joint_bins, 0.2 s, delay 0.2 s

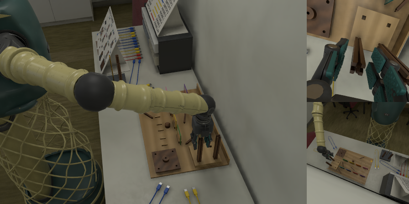R joints 114 56 33 85 -70 -56 -66, 764 -562 991, 0 1 -100, 99 -14 0, 45. Torso joints 837. Base. Camera 367 -1327 2068, 17 70 -70, 96 -29 -5

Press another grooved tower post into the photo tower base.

128 129 128 127 129 128 127 9 128 128 128 128
